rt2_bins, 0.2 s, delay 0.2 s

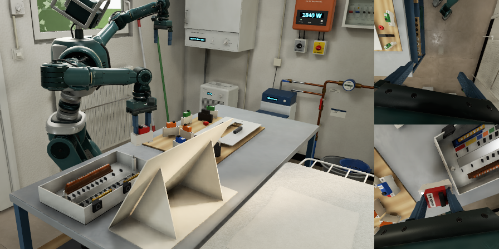R 295 -429 149, 0 0 -100, -83 -56 0, 45. L 447 343 392, 0 0 -100, -57 82 0, 110. Base. Camera 249 -1694 624, 16 93 -34, 99 -16 4

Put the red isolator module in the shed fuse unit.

0 121 119 128 128 128 99 181 128 128 128 128 128 128 0 128 128 128
